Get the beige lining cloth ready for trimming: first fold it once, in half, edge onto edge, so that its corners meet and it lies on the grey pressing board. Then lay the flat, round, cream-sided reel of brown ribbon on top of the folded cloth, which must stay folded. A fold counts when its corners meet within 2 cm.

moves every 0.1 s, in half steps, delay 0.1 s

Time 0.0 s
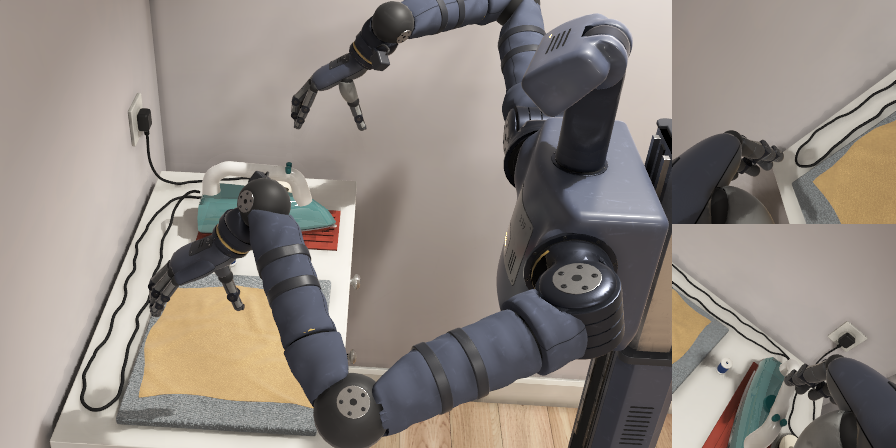C535 R503701613500600500400500505096t515488623i521606624m504606625r487607622l472604602e591660662 L455721509500600500600500495096t515512623i521394624m504394625r487393622l472396602e511706441

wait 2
R500500496496502500500
R500502491489504500500
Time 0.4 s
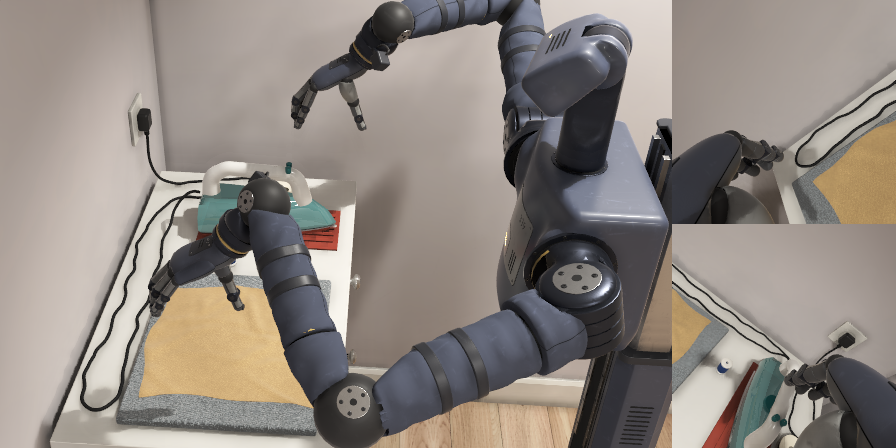C535 R503701613500600499400500506096t515488623i521606624m504606625r487607622l472604602e591660662 L455721509500600500600500495096t515512623i521394624m504394625r487393622l472396602e511706441

R500502485482506501500
R501504478476510500500e506510505
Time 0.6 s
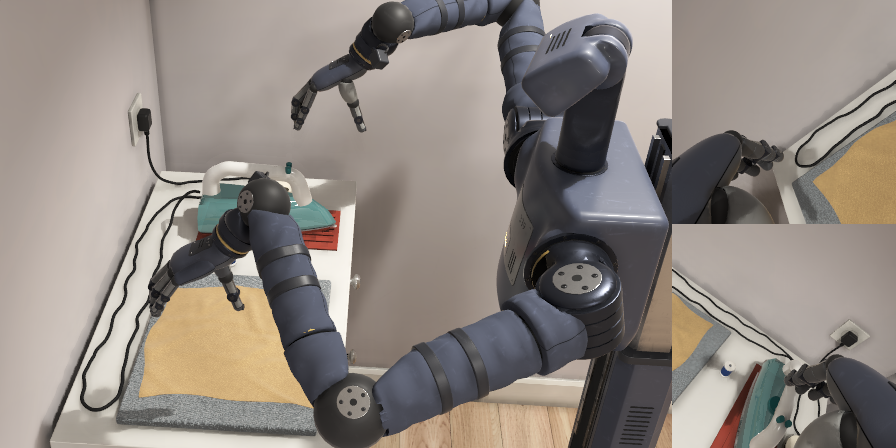C535 R503701611500600495400501507096t515488623i521606624m504606625r487607622l472604602e591660662 L455721509500600500600500495096t515512623i521394624m504394625r487393622l472396602e511706441

R501502474468514499500e507510503
R500500467459516499500e508518506
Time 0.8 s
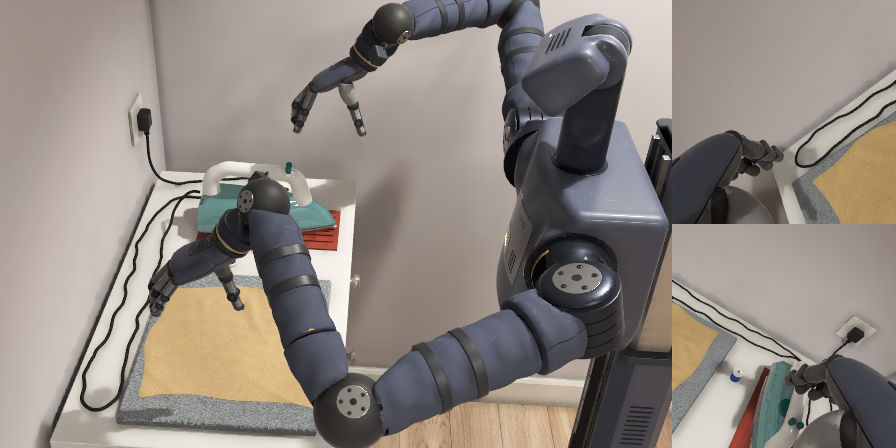C535 R503701609500599485401502512096t515488623i521606624m504606625r487607622l472604602e591662663 L455721509500600500600500495096t515512623i521394624m504394625r487393622l472396602e511706441

R498498462452518498500e507524508
R497494457445522495500e507526510
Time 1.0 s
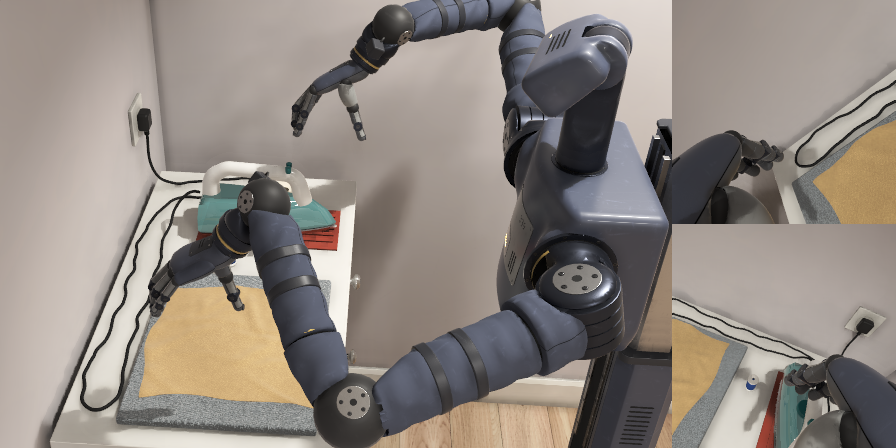C535 R502701604499595469402504517096t515488623i521606624m504606625r487607622l472604602e592663663 L455721509500600500600500495096t515512623i521394624m504394625r487393622l472396602e511706441

R498488455438524492500e505532509
R497480453432526489500e507534510
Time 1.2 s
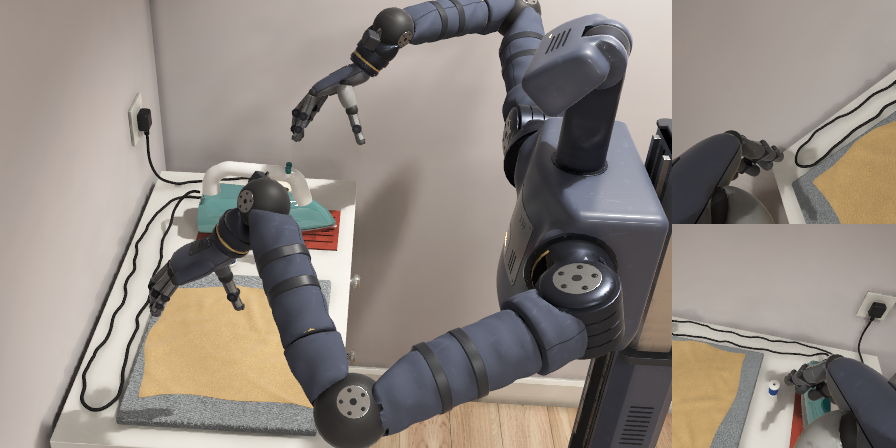C535 R502700599497586450404511524096t515488623i521606624m504606625r487607622l472604602e592666664 L455721509500600500600500495096t515512623i521394624m504394625r487393622l472396602e511706441

R494474451427528487500e505536509
R493466453421530482500e503538508
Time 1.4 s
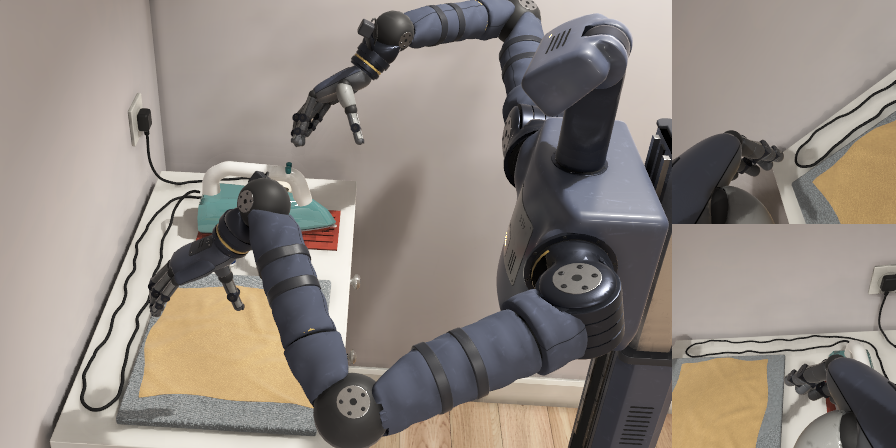C535 R502697593495571430407522529096t515488623i521606624m504606625r487607622l472604602e593669665 L455721509500600500600500495096t515512623i521394624m504394625r487393622l472396602e511706441

R491458456414530477500e500546509
R489452462408530471500e500548509
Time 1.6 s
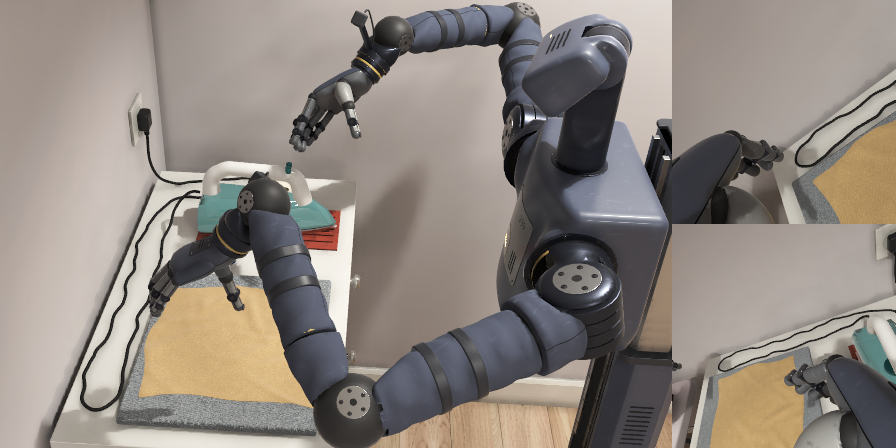C535 R500692587490547412413538530096t515488623i521606624m504606625r487607622l472604602e594673666 L455721509500600500600500495096t515512623i521394624m504394625r487393622l472396602e511706441

R485448469404530465500e495550506
R482444477400526459500e491548505
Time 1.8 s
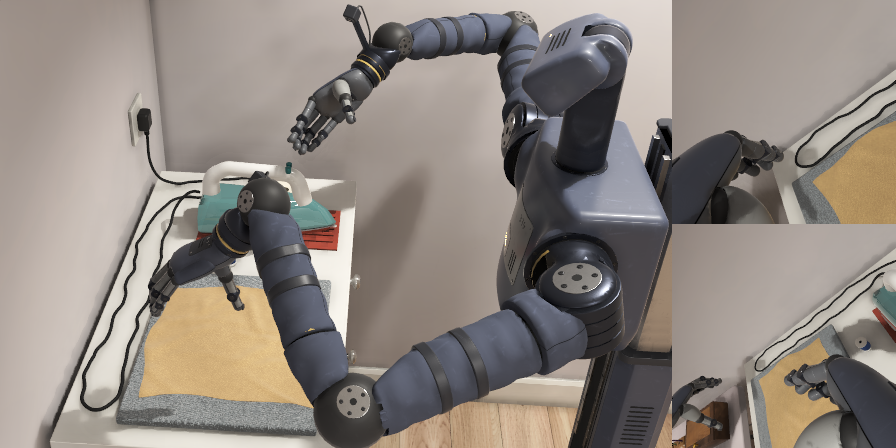C535 R499685583483516403421557523096t515488623i521606624m504606625r487607622l472604602e593678667 L455721509500600500600500495096t515512623i521394624m504394625r487393622l472396602e511706441

R480444486395524455500e489548506
R475448497393520450500e486552502
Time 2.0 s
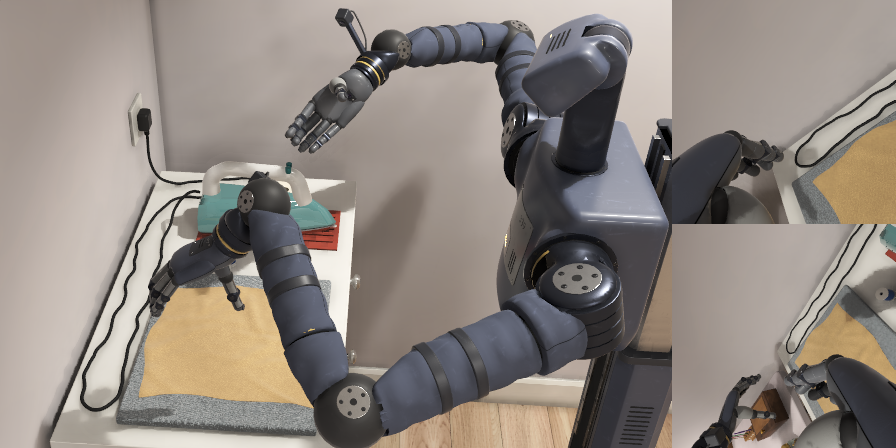C535 R496678581474483405433574505096t515488623i521606624m504606625r487607622l472604602e593683667 L455721509500600500600500495096t515512623i521394624m504394625r487393622l472396602e511706441

R473452506391516444500
R468462512387510438500
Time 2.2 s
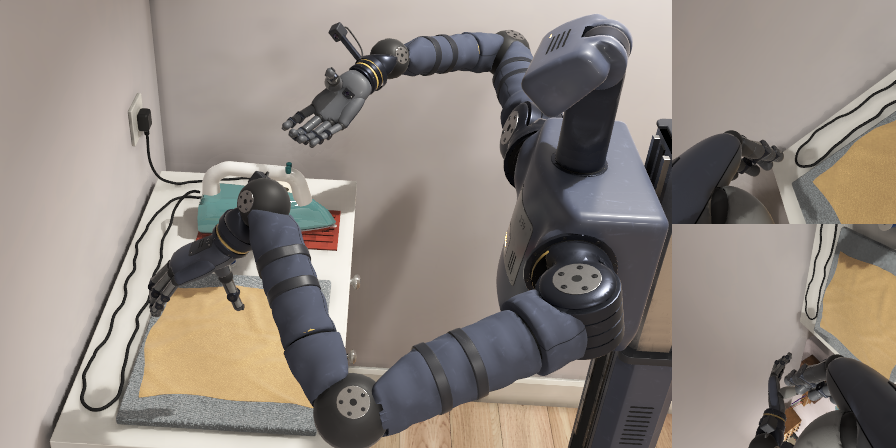C535 R493671581461453421448582477096t515488623i521606624m504606625r487607622l472604602e591689667 L455721509500600500600500495096t515512623i521394624m504394625r487393622l472396602e511706441

R465472515386506436500
R462484516385500433500
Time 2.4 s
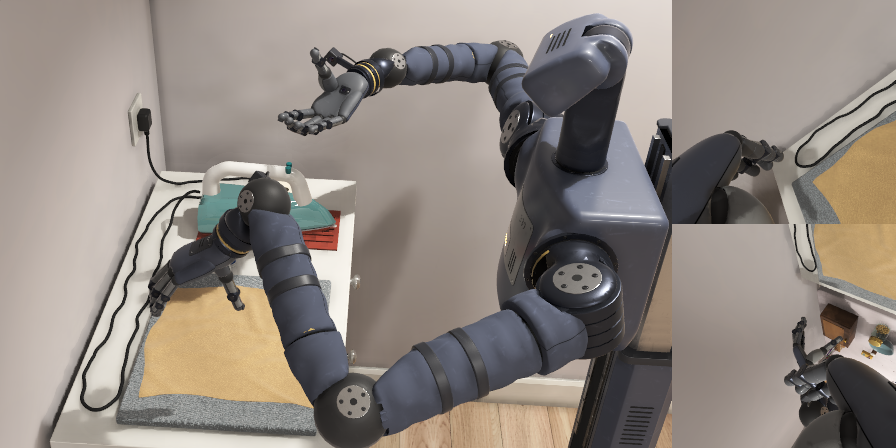C535 R489667584446436446465576445096t515488623i521606624m504606625r487607622l472604602e589694667 L455721509500600500600500495096t515512623i521394624m504394625r487393622l472396602e511706441

R460498515387496429500
R459512512385494428500
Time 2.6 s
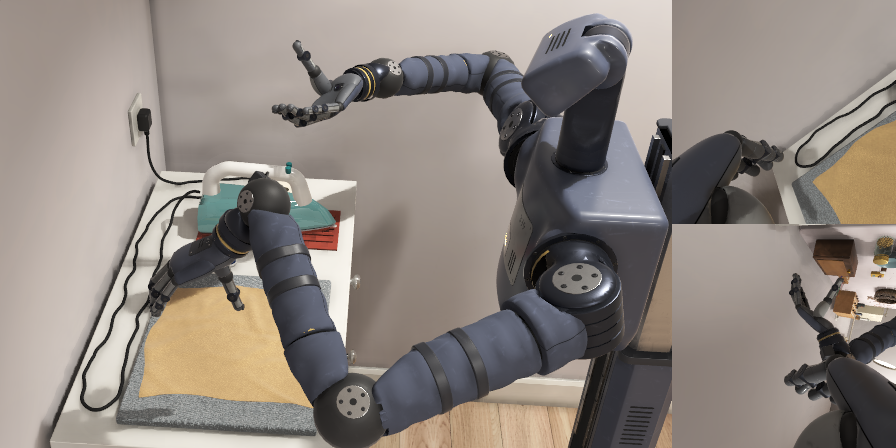C535 R484665587429435474482552417096t515488623i521606624m504606625r487607622l472604602e586700667 L455721509500600500600500495096t515512623i521394624m504394625r487393622l472396602e511706441

R457526507384492426500e456544485
R456542500384490426500e455542484
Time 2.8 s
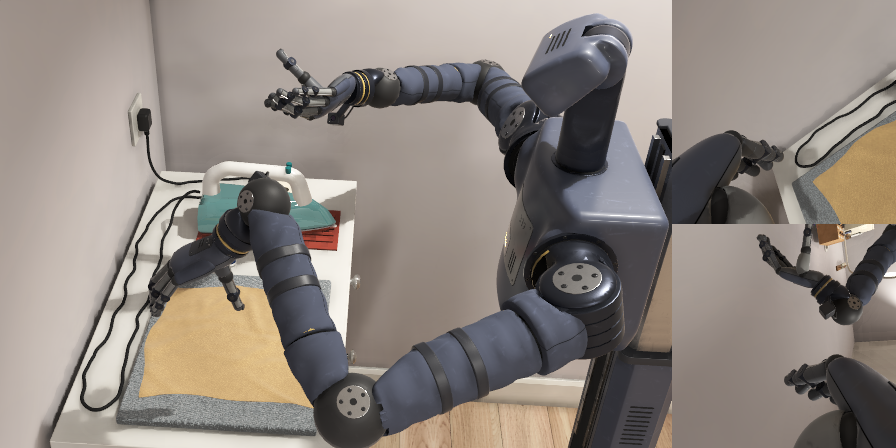C535 R479668589413450498494516401096t515488623i521606624m504606625r487607622l472604602e582704666 L455721509500600500600500495096t515512623i521394624m504394625r487393622l472396602e511706441

R456556491385492424500e448538479
R459570479387496420500e445534477
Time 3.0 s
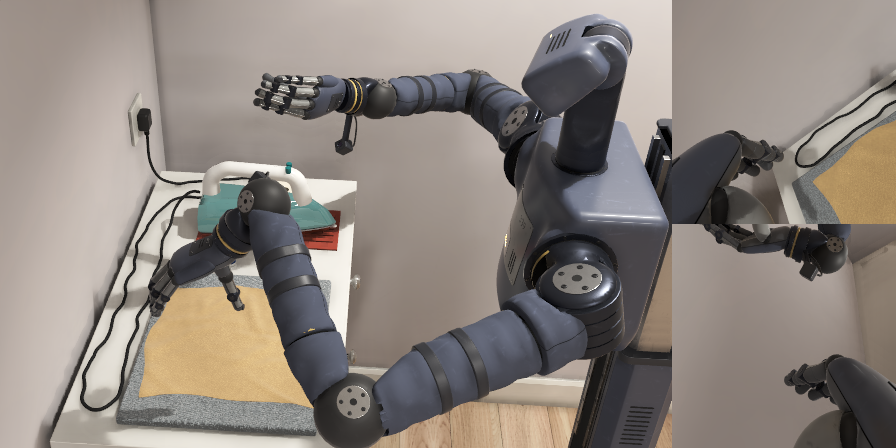C535 R474674589403478510496474403096t515488623i521606624m504606625r487607622l472604602e577709664 L455721509500600500600500495096t515512623i521394624m504394625r487393622l472396602e511706441

R465582471396502420500e441528475
R476590465409508424500e444522474
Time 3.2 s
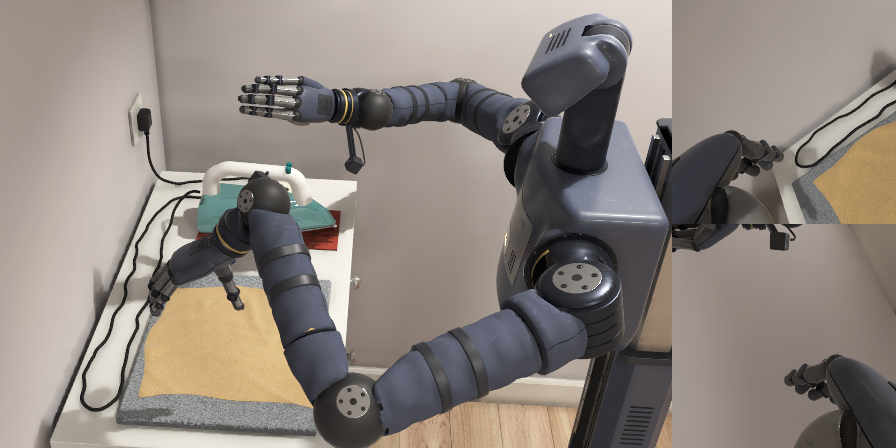C535 R469683587401513511484440422096t515488623i521606624m504606625r487607622l472604602e571712661 L455721509500600500600500495096t515512623i521394624m504394625r487393622l472396602e511706441

R487596461426512427500e446518473
R498596460439514431500e449514472
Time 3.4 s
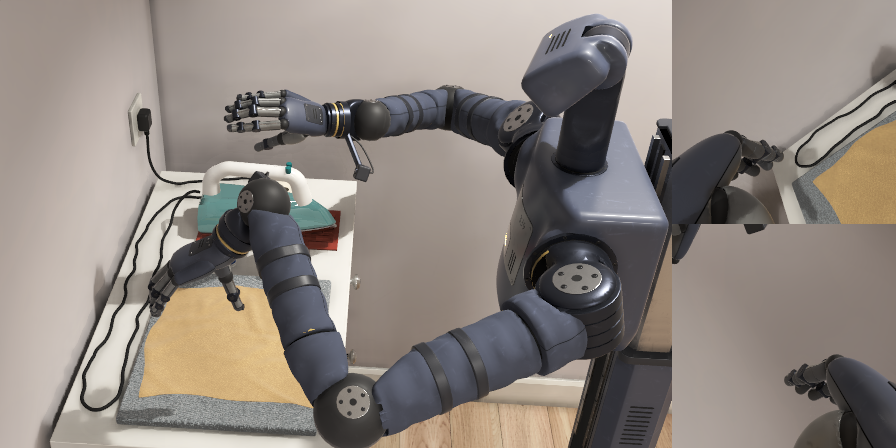C535 R467695583409542505462426444096t515488623i521606624m504606625r487607622l472604602e565715659 L455721509500600500600500495096t515512623i521394624m504394625r487393622l472396602e511706441

R509594460451518434500e450508475
R522588462463518437500e452502474
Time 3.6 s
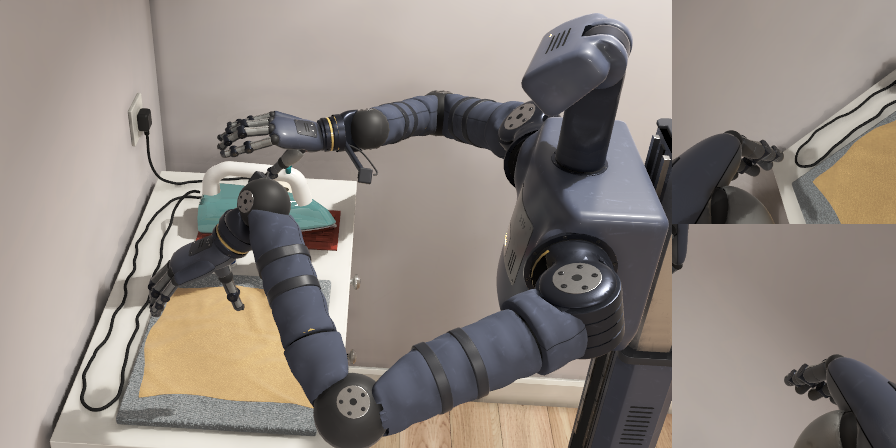C535 R468706578423564499441428463096t515488623i521606624m504606625r487607622l472604602e559717656 L455721509500600500600500495096t515512623i521394624m504394625r487393622l472396602e511706441

R530584463472518441500e456498476
R536578468481520445500e457498474
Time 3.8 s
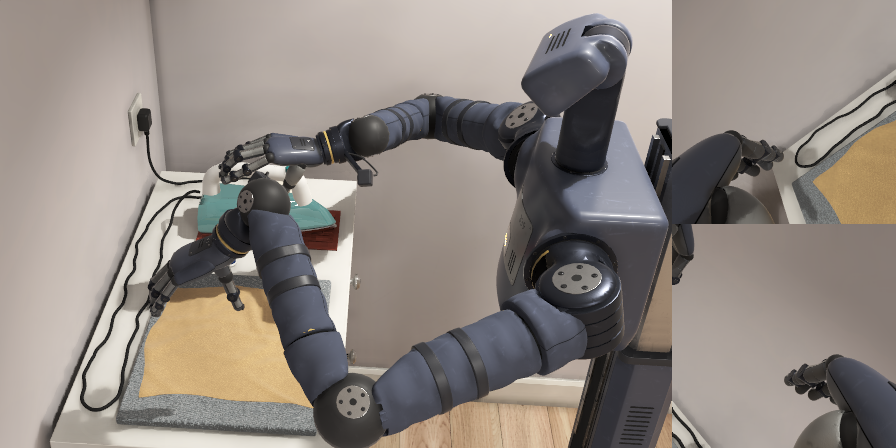C535 R471716574440579494424440476096t515488623i521606624m504606625r487607622l472604602e554717653 L455721509500600500600500495096t515512623i521394624m504394625r487393622l472396602e511706441

R541568472488520449500e457498474
R546560477493518453500e461492476
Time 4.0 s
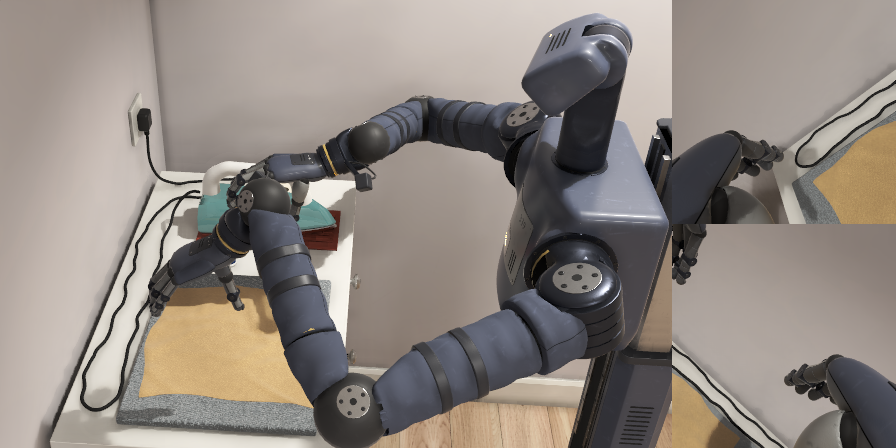C535 R476725570456589492412455486096t515488623i521606624m504606625r487607622l472604602e550717650 L455721509500600500600500495096t515512623i521394624m504394625r487393622l472396602e511706441

R545552483497516459500e468492479
R543544487500514465500e471494481
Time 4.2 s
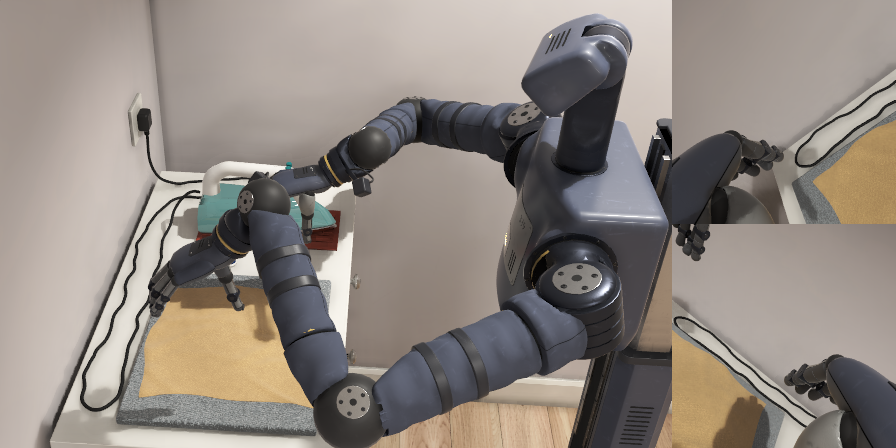C535 R481731568471595492405470493096t515488623i521606624m504606625r487607622l472604602e545717648 L455721509500600500600500495096t515512623i521394624m504394625r487393622l472396602e511706441

R541536492503514469500e473494481
R537528495505512474500e476494480
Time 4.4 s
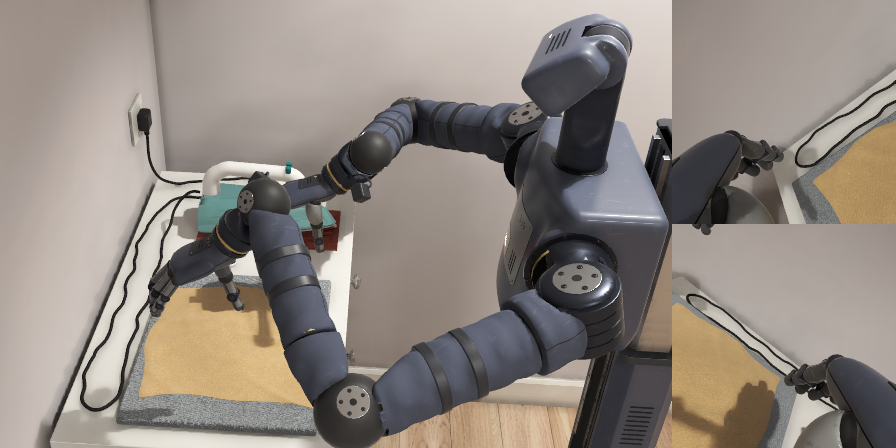C535 R486736567482598494402482498096t515488623i521606624m504606625r487607622l472604602e543716646 L455721509500600500600500495096t515512623i521394624m504394625r487393622l472396602e511706441

R532522497507510479500e479492484
R527518499506508483500e484496486
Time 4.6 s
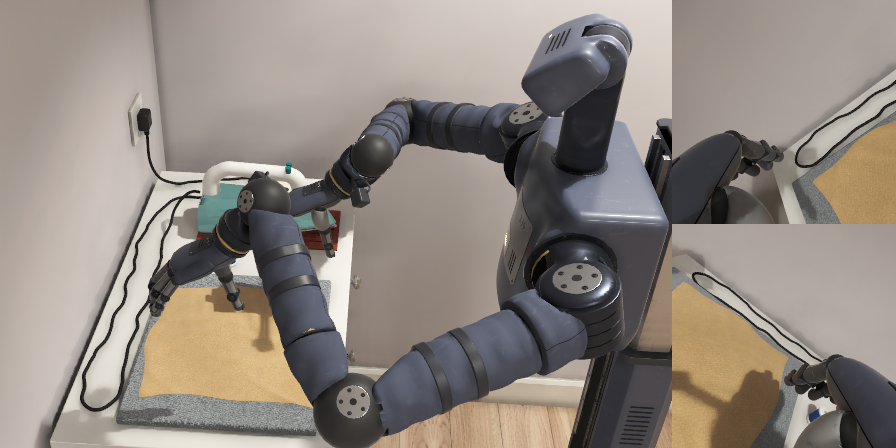C535 R491739566491600496400491502096t515488623i521606624m504606625r487607622l472604602e540715644 L455721509500600500600500495096t515512623i521394624m504394625r487393622l472396602e511706441

R520512500504506486500e489496491
R513508499504504491500e490496493
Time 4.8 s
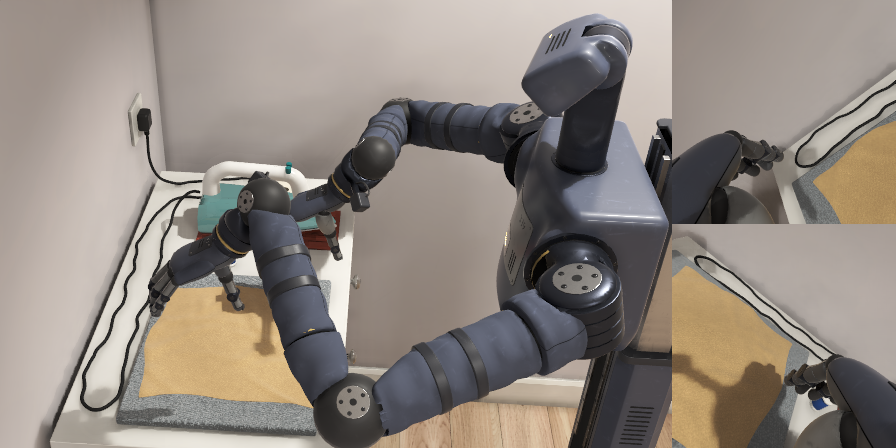C535 R494741567497600498400497505096t515488623i521606624m504606625r487607622l472604602e538715643 L455721509500600500600500495096t515512623i521394624m504394625r487393622l472396602e511706441

R508504501
hold
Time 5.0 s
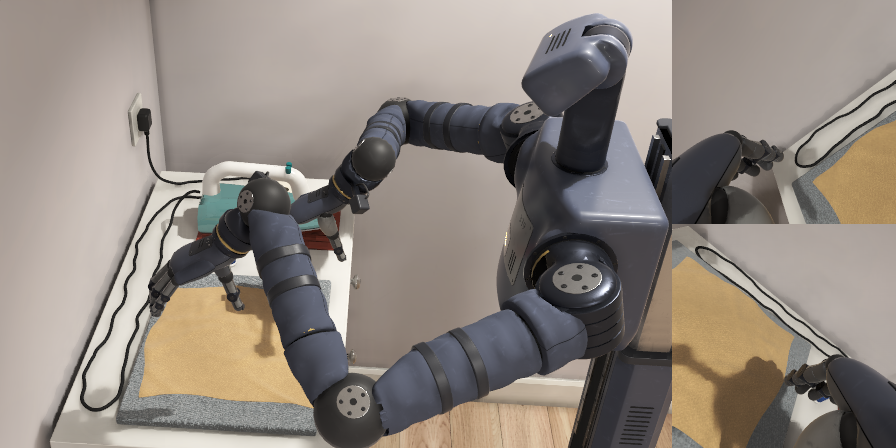C535 R495741567499600500400499506096t515488623i521606624m504606625r487607622l472604602e537714642 L455721509500600500600500495096t515512623i521394624m504394625r487393622l472396602e511706441

hold
Rt500501500i500499500m500499500r500499500 L504500500t500499500i500501500m500501500r500501500
